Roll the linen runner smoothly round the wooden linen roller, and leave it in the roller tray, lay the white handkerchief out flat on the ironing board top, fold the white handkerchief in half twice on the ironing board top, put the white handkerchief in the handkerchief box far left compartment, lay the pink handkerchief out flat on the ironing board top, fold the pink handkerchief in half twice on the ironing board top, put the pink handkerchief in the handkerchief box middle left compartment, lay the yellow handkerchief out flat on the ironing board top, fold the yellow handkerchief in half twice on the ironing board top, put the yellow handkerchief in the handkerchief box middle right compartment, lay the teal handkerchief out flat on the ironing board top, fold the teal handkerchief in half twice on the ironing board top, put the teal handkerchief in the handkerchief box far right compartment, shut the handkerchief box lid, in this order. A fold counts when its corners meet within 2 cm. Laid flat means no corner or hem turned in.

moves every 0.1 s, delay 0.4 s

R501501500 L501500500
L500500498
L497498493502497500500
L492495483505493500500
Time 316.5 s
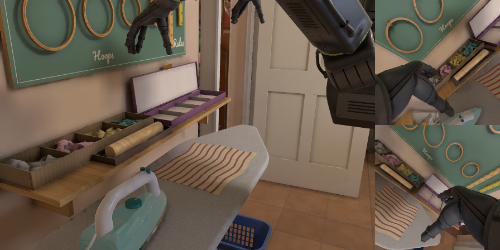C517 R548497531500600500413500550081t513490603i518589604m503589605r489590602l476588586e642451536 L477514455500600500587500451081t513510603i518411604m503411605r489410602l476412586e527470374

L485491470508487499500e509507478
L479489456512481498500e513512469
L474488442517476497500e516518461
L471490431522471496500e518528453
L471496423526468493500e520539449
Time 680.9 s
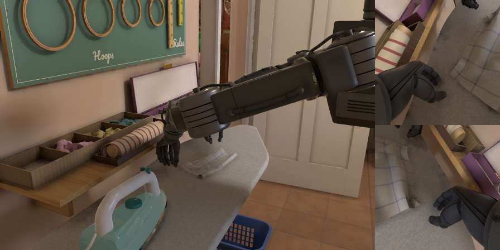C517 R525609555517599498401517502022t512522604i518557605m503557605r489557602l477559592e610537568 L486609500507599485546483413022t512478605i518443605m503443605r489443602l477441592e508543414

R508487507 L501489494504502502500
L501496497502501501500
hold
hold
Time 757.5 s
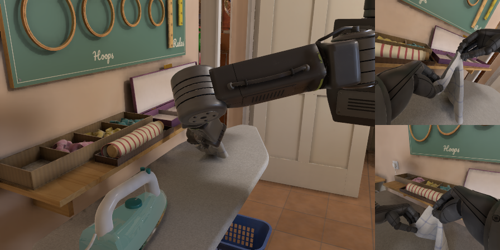C517 R513568522465577446407480531000t514538602i516550605m503549605r490544602l476545592e620545567 L512587509540550577586509449000t513463602i517451606m503452605r489458602l477455592e504531401

R499497505503499499500 L495490502495514510500
R498496504 L495489503495514511500
R498496504503499500500 L495490502495513511500
R498496504 L495489502496513510500
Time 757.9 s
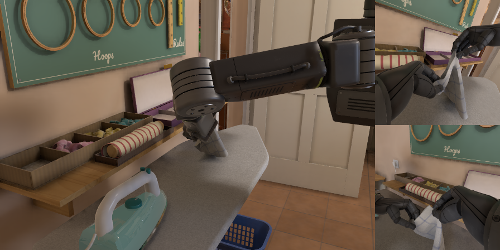C517 R513567524466579448407479529000t514538602i516550605m503549605r490544602l476545592e619544568 L510584509545558568576515437000t513463602i517451606m503452605r489458602l477455592e503527401

R498496504503499499500 L494489502495514510500
R498496505503499499500 L493488503495514510500
R498495505503499499500 L493487503495514510500
R498495505502499499500 L494487504496514510500
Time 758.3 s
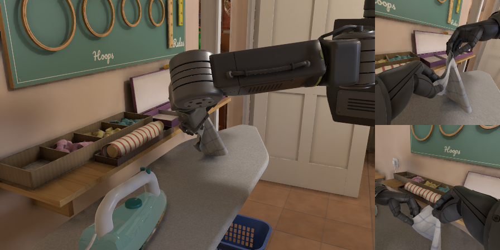C517 R512566525467580450406479528000t514538602i516550605m503549605r490544602l476545592e618543568 L509581510547567558564519426000t513463602i517451606m503452605r489458602l477455592e503524401

R498495506503499499500 L495487504496512510500
R499495505503499499500 L497487505496507509500
R499495506504498499500 L496487504495500508500
R499496506505498499500 L495486505495494506500
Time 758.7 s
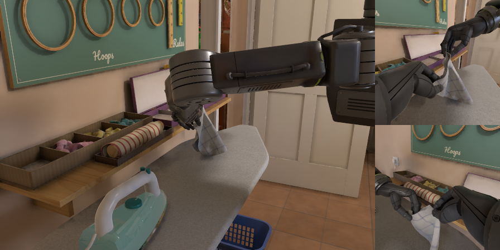C517 R511564527469582452406479526000t514538602i516550605m503549605r490544602l476545592e617541569 L506578510548574547550521416000t513463602i517451606m503452605r489458602l477455592e503523402

R498495507505498499500 L494485505495491506500
R496495508505498499500 L492483505496490506500
R495495508505498499500 L491482505496490506500
R494494509505498499500 L490480506496490506500
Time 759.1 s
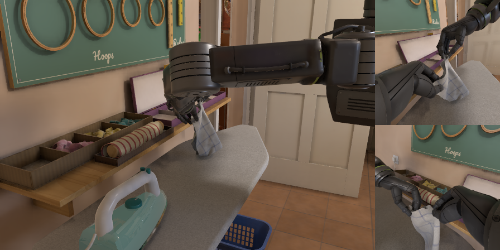C517 R510563529471584454405480524000t514538602i516550605m503549605r490544602l476545592e616540569 L505574512544580540542521412000t513463602i517451606m503452605r489458602l477455592e502520404

R494493510505499499500 L489478507495490507500
R495493510505499499500 L489477507495489507500
R495493511505499499500 L488476508495489507500e526455530
R495494511505498499500 L488475509496489507500e522467521
